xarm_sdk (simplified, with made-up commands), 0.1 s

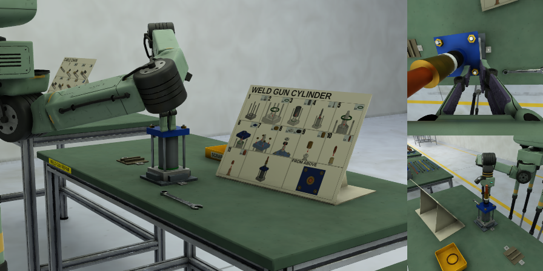R 634 34 172, 10 10 -99, -8 -99 -11, 19. Base. Camera -193 -1353 408, 56 81 -17, 82 -57 0
arm.set_servo_cartesian([634.2, 34.2, 172.3, -173.5, -5.3, -5.5])
arm.set_gripper_position(134)
base.move(0.0, 0.0, 0.0)

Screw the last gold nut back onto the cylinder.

arm.set_servo_cartesian([635.2, 35.7, 171.3, -175.4, -6.9, 11.2])
arm.set_gripper_position(43)
base.move(0.1, 0.1, 0.0)
